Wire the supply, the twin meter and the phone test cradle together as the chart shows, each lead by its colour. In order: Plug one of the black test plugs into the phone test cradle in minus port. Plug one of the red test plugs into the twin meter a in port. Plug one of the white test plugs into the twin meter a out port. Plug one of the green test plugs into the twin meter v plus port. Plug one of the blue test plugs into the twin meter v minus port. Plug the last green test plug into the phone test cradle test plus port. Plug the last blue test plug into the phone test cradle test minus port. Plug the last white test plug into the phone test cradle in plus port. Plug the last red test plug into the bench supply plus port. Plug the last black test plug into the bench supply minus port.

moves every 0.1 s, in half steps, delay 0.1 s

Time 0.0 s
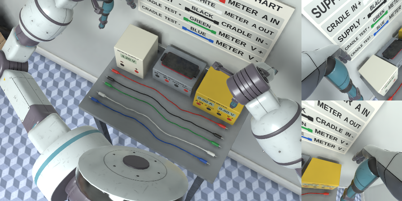C565 R581748373500600500574500568119t521487652i530630654m506630655e627748278 L470756453500600500426500432119t521513652i530370654m506370654e370777408

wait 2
L500502500
R500502500e500498496 Le500500498
Re499494494 Le500498496
Re499492492 Le499498494
Re499494492 Le501500494
Re499492492 Le501498494
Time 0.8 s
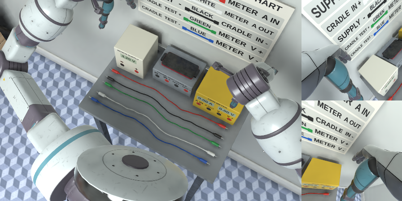C565 R581748373500600500574500568119t521487652i530630654m506630655e627746276 L470757453500600500426500432119t521513652i530370654m506370654e370777407

Re499490490 Le499498492
R500502500e499488488 L500502500e501496490
Re499486486 L500502500e501496488
Re499484486 Le501496488
Re499484486 Le501496488
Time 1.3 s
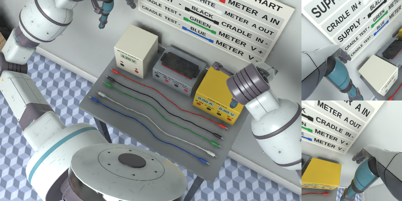C565 R581748373500600500574500568119t521487652i530630654m506630655e627742273 L470757453500600500426500432119t521513652i530370654m506370654e370776404

Re497484486 Le501494486
Re497482486 Le500494484
R500502500e496480484 Le500494484
Re496480484 L500502500e500494484
Re496480484 Le500492484
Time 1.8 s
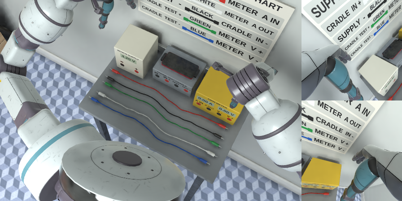C565 R580748373500600500574500568119t521487652i530630654m506630655e626737270 L470757453500600500426500432119t521513652i530370654m506370654e370774400

Re496480484 Le500492482
Re496480484 Le500490482
Re495480486 Le500490482
Re494480484 Le500490482
Re494476484 Le500488480
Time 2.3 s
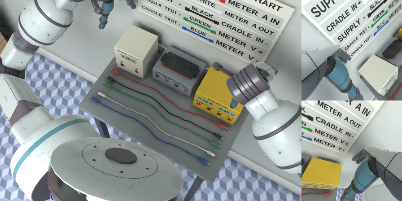C565 R580749373500600500573500568119t521487652i530630654m506630655e625732266 L470757453500600500426500432119t521513652i530370654m506370654e371772395

Re494474482 Le500486478
Re492472483 Le500486478
Re492472483 Le500486478
Re492472483 Le500484478
Re490470483 Le500482478
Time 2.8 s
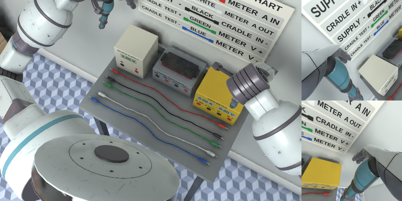C565 R581749373500600500574500568119t521487652i530630654m506630655e623724262 L470757453500600500426500432119t521513652i530370654m506370654e371768389

Re490468481 Le500482476
R500500500e488468483 Le500482478
R500498500e490474485 L500498498e500484482
Re491480487 Le501488486
Re493482491 L500498500e501490488
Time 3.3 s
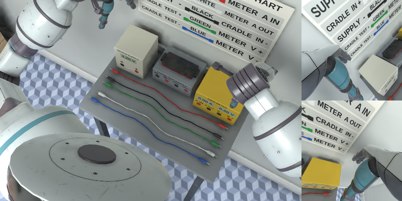C565 R580748373500600500574500568119t521487652i530630654m506630655e620717258 L470757453500600500426500432119t521513652i530370654m506370654e371763384

R500496500e495484492 Le501492492
hold
Re497492494 L500496500e502494496
hold
hold
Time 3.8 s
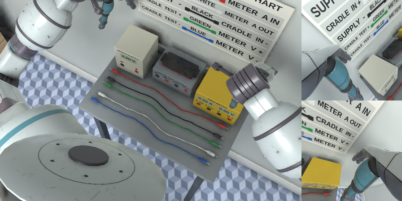C565 R580748373500600500574500568119t521487652i530630654m506630655e619714256 L470756453500600500426500432119t521513652i530370654m506370654e371762383

L500504498
hold
hold
hold
B497501504
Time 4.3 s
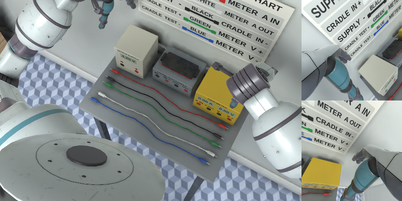C565 R580748373500600500574500568119t521487652i530630654m506630655e619714256 L470757453500600500426500432119t521513652i530370654m506370654e371762382

B489503517
B478505534
B467506550
B459507561
B455508566
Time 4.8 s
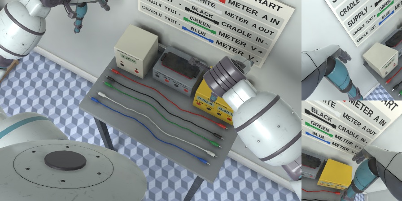C565 R553749382499600500563501577119t521487652i530630654m506630655e607714271 L433757446500600500436499423119t521513652i530370654m506370654e344762362

B457508564
B462507557
B470506545
B481504529
B493501512
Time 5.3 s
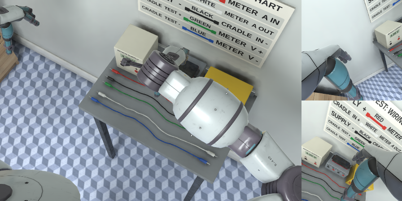C565 R512748385501600500548500588119t521487652i530630654m506630655e587714288 L382756426501600500452501412119t521514652i530370654m506370654e311762327

hold
hold
hold
hold
L494498497
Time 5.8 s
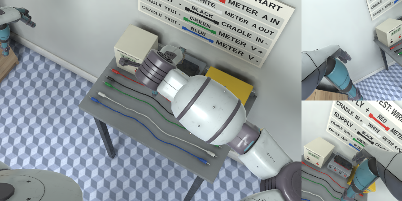C565 R513748386500600500548500588119t521487652i530630654m506630655e587714288 L383756427500600500452500412119t521514652i530370654m506370654e312762327

hold
hold
hold
hold
hold
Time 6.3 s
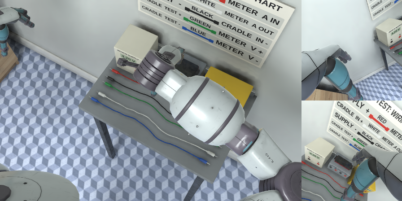C565 R513748386500600500548500588119t521487652i530630654m506630655e587714288 L383757426500600500452500412119t521514652i530370654m506370654e311762327

Ri498500500m500490500
Ri496500500m500463493
Ri493500499m501436468
Ri494500499m502441450
Rm503468451
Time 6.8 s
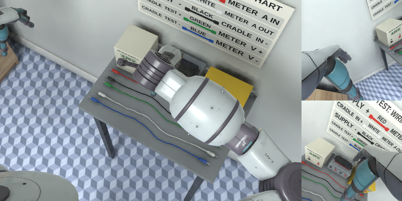C565 R513748386500600500548500588090t521486652i523629653m507564622e587714288 L382756426500600500452500412119t521514652i530370654m506370654e311762327

Rm502490472
hold
Rm500499496
hold
Rm500500499
Li499500500m500508500
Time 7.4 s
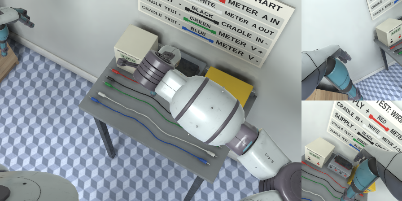C565 R513748386500600500548500588085t521486652i522629653m508554593e587714288 L382756426500600500452500412119t521514652i530370654m506370654e311762327

Li496500500m500532494
Li493500499m501561471
Li493500499m502562446
Lm502536454
hold
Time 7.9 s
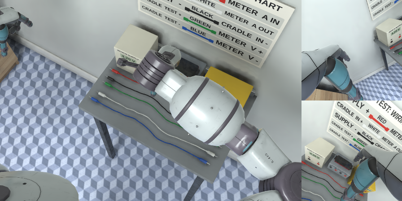C565 R513748386500600500548500588085t521486652i522629653m509554593e587714288 L382756426500600500452500412086t521514652i522371653m508443605e311762327

Lm501503491
Lm501501493
hold
hold
hold
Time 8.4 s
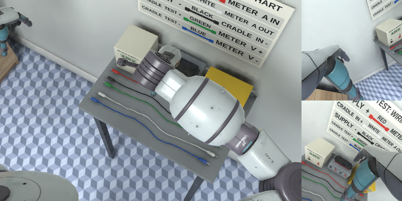C565 R513748386500600500548500588085t521486652i522629653m509554593e587714288 L382756426500600500452500412085t521514652i521371653m509446593e311762327

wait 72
R511504491498500496500t500501500i499493502 L508506501502506502500t500499500i500506502
R524510480497500494500t500504501i500490502 L516510502504510504500t500496501i500508502
R530512475497500494500t500507501i500490501 L520512502506512503500t500493501i500508501
R530512475495500492500t500509501i500493500 L522512502506512503500t500491501i500506500
R532512475495500490500t500510500i500494500 L522516502506514503500i500504500
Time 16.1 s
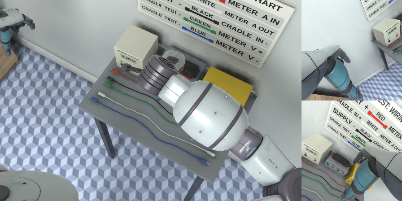C565 R519750381505600498548500588072t522494653i522617654m509554593e590714284 L386759427497600504445502416073t522506653i522381654m509446593e312762327

R532514475495500490500t500510500i500494500 L523516506506514503500t500495500i500504500
R531516473495500492500t500511500i500494500e514492475 L525516506506516503500t500495500i500505500
R533516473493500493500t500511500i500493500 L527514505508516503500t500495500i500505500
R535520470493500491500t500510498i500494500 L529516505508516503500t500495500i500505500
R537526470493500489500t500505500i500493497 L529520505508518503500t500495500i500505500
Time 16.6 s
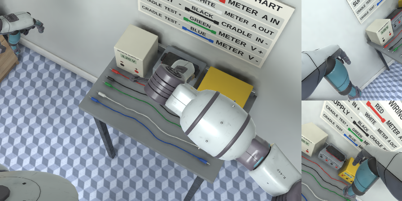C565 R528755374513599493548500588049t522511653i522607654m509554593e594713277 L393763429495599511434505425060t522498653i522388654m509446593e312762328

R537528472495500488500t500504496i500494495 L529520505509520505500t500495500i500505500
R538528474495502488500t501506490i501494491 L531520505509520505500t500495500i500505500
R537532472493502489500t502508484i502493487e510498477 L535522507509520505500t500495500i500505500
R538534474493500487500t502508485i503492487 L535524507511522505500t500495500i500505497
R538538476493500487500t501506491i502491492 L535522505511522505500t500496499i500505495
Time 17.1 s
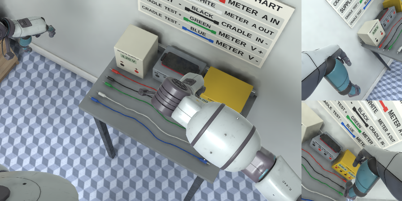C565 R539763366524596487548500588031t524522637i524593639m509554593e597714269 L401769431492598520420506440048t522490653i522397654m509446593e314763330

R536540478493500487500t500507496i501496496 L535522505511522505500t500496496i501504492
R534540479493500487500t500508499i501495499 L533522507511522505500t500495492i501503492
R534540479493500487500t500508500i501495500 L533522507511522505500t500496493i501503492
R532542481493500487500t500506500i500495500e503504490 L535522507511522505500t500498495i501504493
R529544485493500487500t500506500i500495500 L535522507509522505500t501496492i501504492
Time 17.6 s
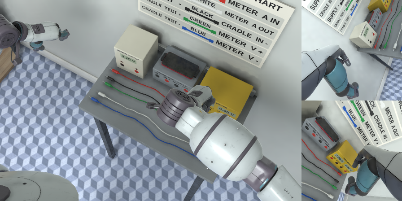C565 R548774360535592481548500588016t524533633i526584635m509554593e598716265 L411775433492595531409506458037t522483645i523405641m509446593e316763333

R527546487493500487500t500499500i500495500 L533522507509522505500t502495490i501504494
R527548487493500487500t500499500 L531520507511520505500t502495491i501504497
R525546489493500489500t500501500i500497500 L531518505510518503500t501496495i501504500
R521546492493500489500t500504500e496510504 L530518503508518503500t500496497i500505500e515510507
R520548494495500488500t501504498i501495498m500500499 L527518505506518503500t500497499i500504500
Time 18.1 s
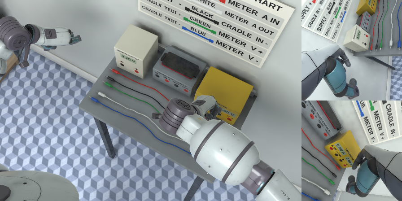C565 R556786357545586475548500588010t524536634i526579635m509554593e597719265 L419780435494591540403505476026t524475634i525412635m509446593e319764336

R520546496495500490500t500500499i500499500m499500500 L525518506506516503500t500497500
R518546498495500490500t500500499i500499500m499500500 L524518504506516503500t500497500i500501500
R514542499495500490500t500500501i500502501m500500501 L524516502508516503500t500499500i500502500
R512542499495500492500e493510511 L522514502506514503500t501494498i501507498m500500497
R514540501497498492500 L518514502506512503500t500498500i500499500m499500500
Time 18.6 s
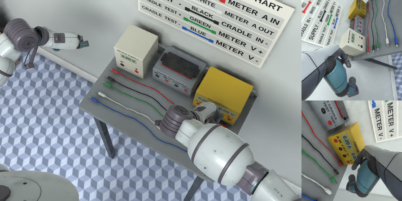C565 R561798356552580470549501587008t524537633i527578635m508554593e596724267 L426784436497588546400502490019t524471633i526417635m509446592e322765338

R514538503497498492500 L519512504506512503500i500498500m500500501
R512536499495500492500 L516512502504512504500
R508520499 L510506501502508502500
hold
L500500500
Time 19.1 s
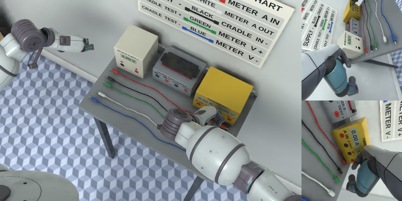C565 R563804356556577469548500588008t525538633i527578635m508554593e594726268 L429787437499587550400500498019t524470633i526415635m509446593e323765340

hold
hold
Rt500496505i498506507
Rt500484516i496521517
Rt501464519i495539517
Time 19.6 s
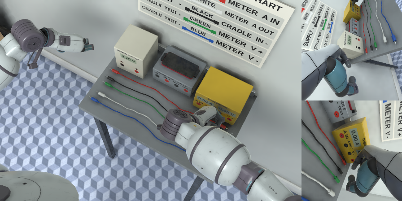C565 R563804356556577469548500588019t525532641i524588645m508554593e594726268 L429786437499587550400500498019t524470633i526415635m509446593e323765340

R500500500t499461513i498538509
Rt499470503i500527500
Rt497485499
Rt498492498i500504499
Rt498496499
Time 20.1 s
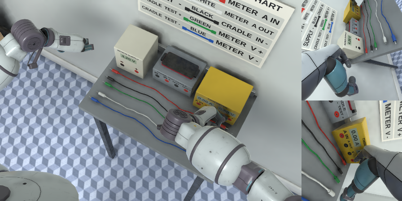C565 R563804356556577469548500588083t522488653i522630653m508554593e594726268 L429786437499587550400500498019t524470633i526415635m509446593e323765340

hold
Rt500505501i500498500
Rt500510501i500496501
R500502500t500508501i500494501
R502504502502500502500t500508501i500494500
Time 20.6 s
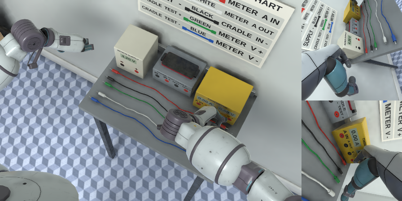C565 R563804356556577469548500588073t522494653i522620656m508554593e594726268 L429786437499587550400500498019t524470633i526415635m509446593e323765340

R502504502t500508501i499494499
R502504502502500502500t500505499i499496498
R502504502t500504499
R502506502500500502500t500506499i500496499
R502506502500500504500t500508500i500493500
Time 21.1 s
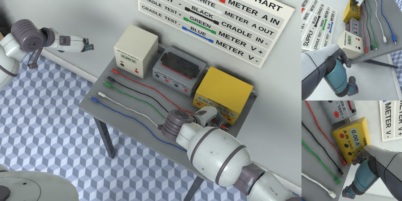C565 R564806357555578470548500588057t522505654i521611655m508554593e594727267 L429786437499587550400500498019t524470633i526415635m509446593e323765340

R502506502502500504500t499509500i500491500
R502506502t500510500i500490500
R502508502502500502500t500509500i500490500
R502508504t500508500i500489500
R502508504500500502500t500509500i501489500
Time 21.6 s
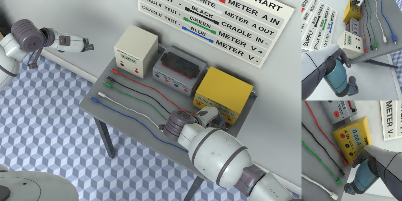C565 R564808357553580471548500588036t521519654i521595655m508554593e594728266 L429786437499587550400500498019t524470633i526415635m509446593e323765340

R500508504t500509500i501489500
R502506502502500502500t500510500i501489500
R502506502t500510500i501494500
R502506502502500502500t500506500
R500508504t501509498i502489498m500500498e500496502
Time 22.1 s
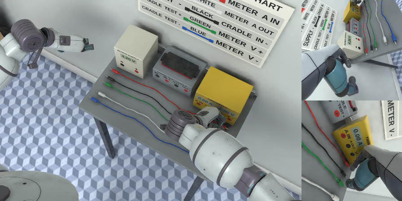C565 R565809358552581472548499587015t522533654i523582655m508554593e594729266 L429786437499587550400500498019t524470633i526415635m509446593e323765340

R502506504500500502500t500501499i500498500m500500499
R503506506500500502500t499500500
R502506504500500502500t500511497i501491497m500500499
R502506502t499500500i500501500m500500501
Rt500501500i500501500m500500501
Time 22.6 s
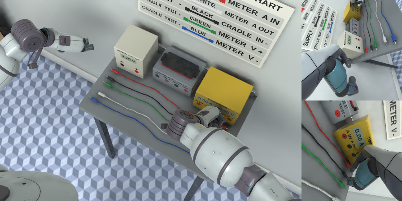C565 R565811359551581472548500588002t522541652i524573653m508554592e594728266 L429786437499587550400500498019t524470633i526415635m509446593e323765340

Rt500496502i499507502
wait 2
Rt500501500i500499500
R500504500504500500500t500505499i500497499m500500499
R502506502506500499500t501509498i501493498m500500497
R502510500506500497500t500501500i500499500m500500501
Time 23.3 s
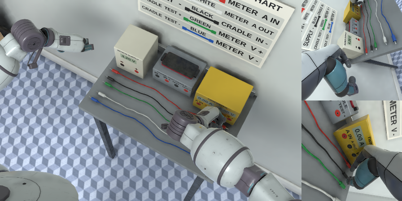C565 R565812359551582473548498587005t521540653i524577654m508554592e594729265 L429786437499587550400500498019t524470633i526415635m509446593e323765340

R502510502506500497500t500497501m500500501
R502510500506500497500
R502506502506502497500
R500508500i500501500
R500508500
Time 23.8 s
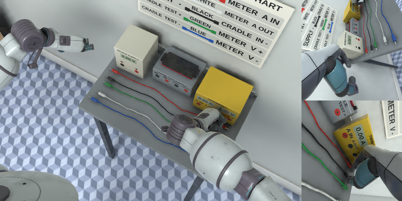C565 R566814360552582477549493587006t522539653i524577655m509554593e594731265 L429786437499587550400500498019t524470633i526415635m509446593e323765340

R500508500
R500508502
R500510500
R502510500
R502510500
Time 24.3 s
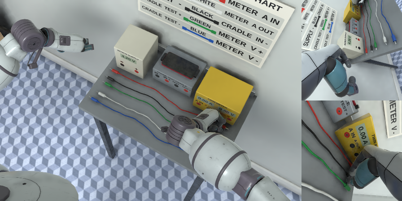C565 R566816360552582477549493587006t521539653i524577655m509554593e593732265 L429786437499587550400500498019t524470633i526415635m509446593e323765340

R500500500
R502498498
hold
hold
hold
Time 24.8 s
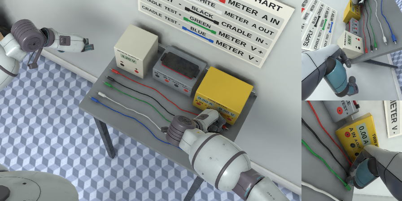C565 R566816360552582477549493587006t521539653i524577655m509554593e593732265 L429786437499587550400500498019t524470633i526415635m509446593e323765340

hold
R500502500494500501500
R500504500490500503500t501502500
Rt500506500i500497501
R500502500498500502500
Rt500506500i500495500
